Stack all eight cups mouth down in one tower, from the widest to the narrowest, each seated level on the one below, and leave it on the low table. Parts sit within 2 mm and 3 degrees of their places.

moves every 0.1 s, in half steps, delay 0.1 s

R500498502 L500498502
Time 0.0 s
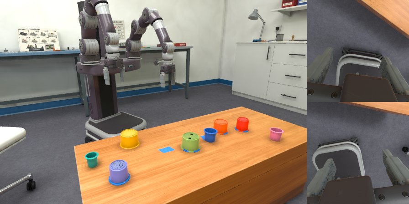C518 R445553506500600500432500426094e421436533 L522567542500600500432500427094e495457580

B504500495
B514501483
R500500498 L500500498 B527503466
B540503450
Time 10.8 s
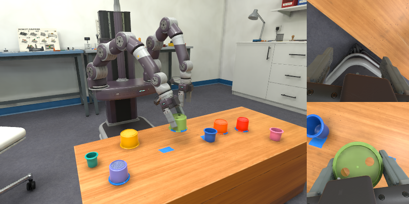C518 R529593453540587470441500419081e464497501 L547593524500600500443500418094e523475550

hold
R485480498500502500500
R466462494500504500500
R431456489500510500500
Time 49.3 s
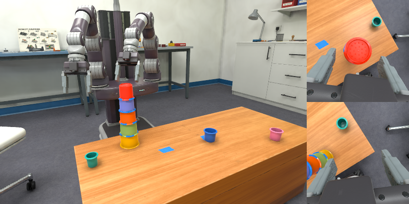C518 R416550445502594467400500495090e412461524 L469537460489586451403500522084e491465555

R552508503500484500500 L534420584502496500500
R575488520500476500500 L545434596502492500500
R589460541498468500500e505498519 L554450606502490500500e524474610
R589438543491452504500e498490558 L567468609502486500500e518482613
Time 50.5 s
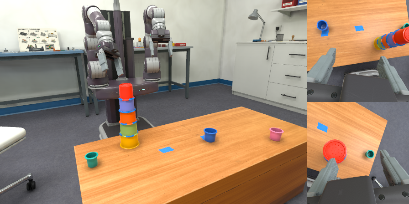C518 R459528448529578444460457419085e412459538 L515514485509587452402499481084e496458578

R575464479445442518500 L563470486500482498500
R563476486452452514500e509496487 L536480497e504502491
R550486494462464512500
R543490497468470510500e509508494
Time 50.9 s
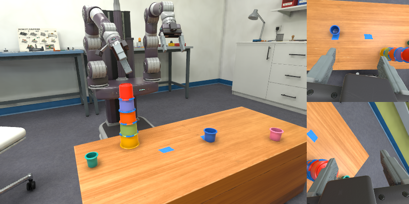C518 R473522444544561434496428431085e414459535 L525510481514587453404499471084e498458575

R541490500469472510500e502530500 Le499498502
R533494502475476508500e500532500 Le500496500
R523494500485484506500e504518499
R513498501492490502500e501506498
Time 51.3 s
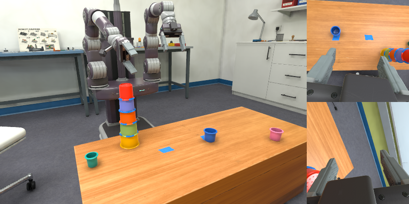C518 R481521443550552431513417447085e414464535 L525510481514587453404500471084e498459575

hold
R500498502
hold
hold
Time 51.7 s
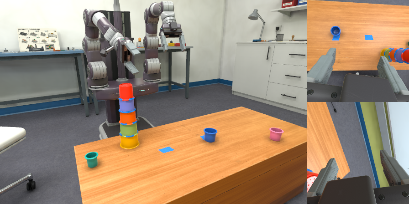C518 R482521443552551432515416449085e414465535 L525510481514587453404500471084e498459575

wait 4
L498500500
hold
hold
hold
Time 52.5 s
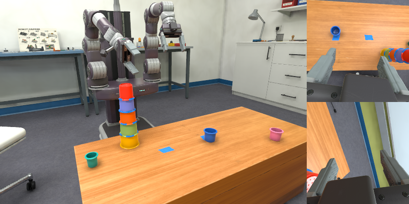C518 R482521443552551432515415449085e414465535 L525510481514587453404500471084e498459575

R517508494494492510500
R535520483487482522500
R554530470478472535500
R567536462469464541500
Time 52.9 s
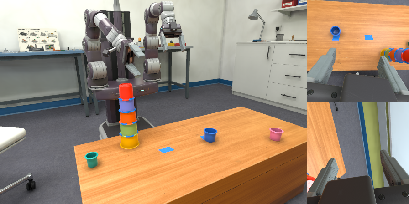C518 R488524440553553433532415458085e419466529 L525510481514587453404500471084e498459575

R577538454461464541500
R577536447455468540500
R582534448450468537500
R587532453449468534500
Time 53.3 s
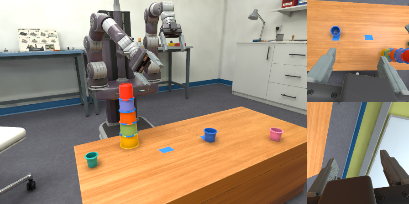C518 R504533429554549431564423495085e432475516 L525510481514587453404500471084e498459575

R594536466446466530500
R597540477445464528500e553594466 Le500500498
R601550493447460526500
R601556509450460523500
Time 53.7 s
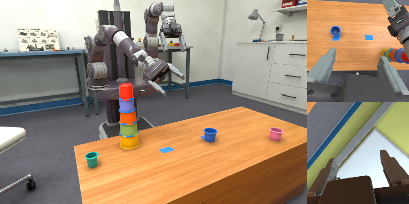C518 R524542423562536430575445537085e443493507 L525510481514587453404500471084e498459575

R598566527453458520500
R590574539457458517500
R575582551465458517500
R561586563471460516500
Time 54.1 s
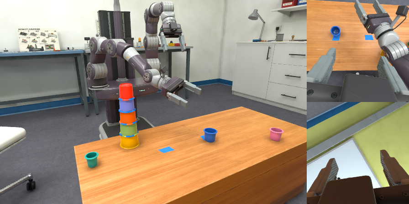C518 R542558429576528441565472570085e453508503 L525510481514587453404500471084e498459575

R549590570477462514500
R539596573481464515500
R531594575485464514500
R525590576487464514500 L498498500
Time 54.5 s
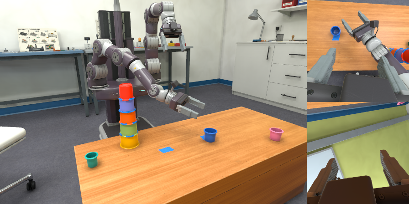C518 R552577443586530458547489588085e458519502 L525510481514587453404500471084e498459575

R517588582488464511500
R508584582490466511500
R503570569492472508500
R503548551495478505500
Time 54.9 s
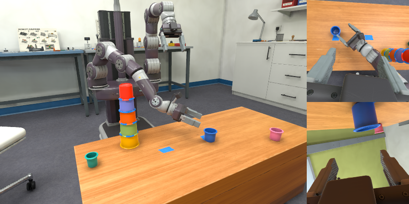C518 R555595459591535476526499596085e461527502 L525510481514587453404500471084e498459575

R501524529
hold
hold
R498498500
R502502500
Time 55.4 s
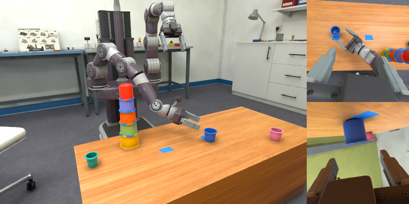C518 R555598462591536480521500598085e462529503 L525510481514587453404500471084e498459575

R520522497
R542544494500498500500
R551558491
R549556492
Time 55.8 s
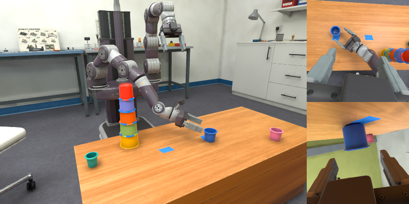C518 R561604461591536481520500598085e467539501 L525510481514587453404500471084e498459575

R540544496
R532530496
R522518497
R514510497
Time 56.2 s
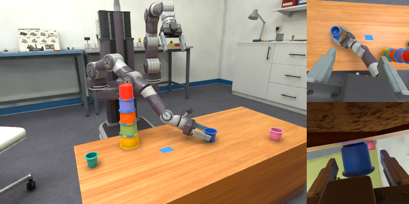C518 R569613460591536481520500598085e470551501 L525510481514587453404500471084e498459575

R508502498
R504500499
R502500500
hold
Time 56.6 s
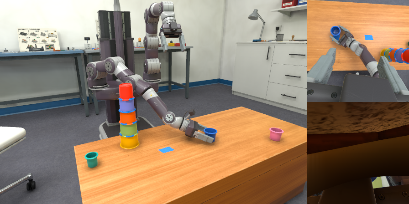C518 R571615459591536481520500598085e471553500 L525510481514587453404500471084e498459575

hold
R498496500500500500463
hold
hold
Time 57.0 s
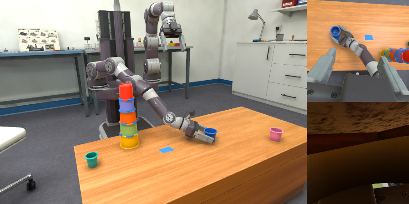C518 R571615459591536481520500598055e471553500 L525510481514587453404500471084e498459575

hold
R500496500
R500480502500500500493
R498458500500500500504
R498428499
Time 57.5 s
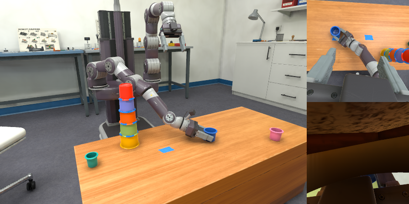C518 R571612459591536481521500598054e471549501 L525510481514587453404500471084e498459575

R499408494
R499398496
R498404499
R496438501
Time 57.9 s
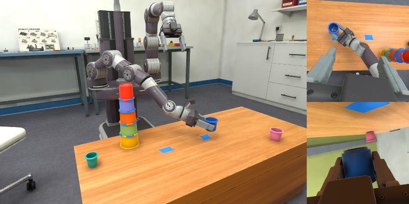C518 R571594459591536481521500598055e470532501 L525510481514587453404500471084e498459575

hold
hold
R500496498
hold
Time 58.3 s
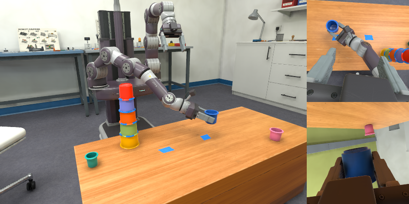C518 R570589459591536481520500598055e469530501 L525510481514587453404500471084e498459575

R497496497
R484490479500504500500
R470480456500510500500
R459456434500512500500
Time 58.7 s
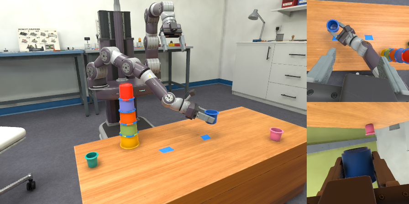C518 R568588456591536479522500597055e468528500 L525510481514587453404500471084e498459575

R453434421500514500500
R453414421500514500500
R455404427500516500500
R456400431500514500500
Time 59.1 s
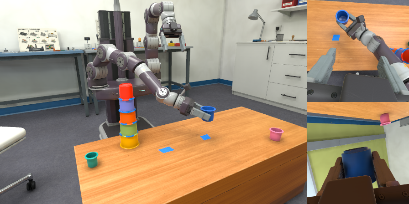C518 R559574440589536470532500595055e461516495 L525510481514587453404500471084e498459575

R453400429500514500500
R447402429500514500500
R440404426500514500500
R436408425500516500500
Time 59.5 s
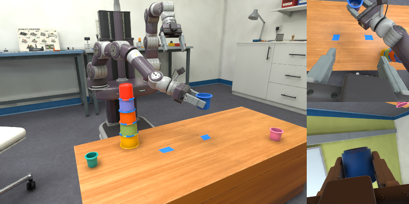C518 R548555426585536462541499591055e455503492 L525510481514587453404500471084e498459575

R431416423500516500500
R422438421500518502500
R412460421500520502500
R406486429498522500500
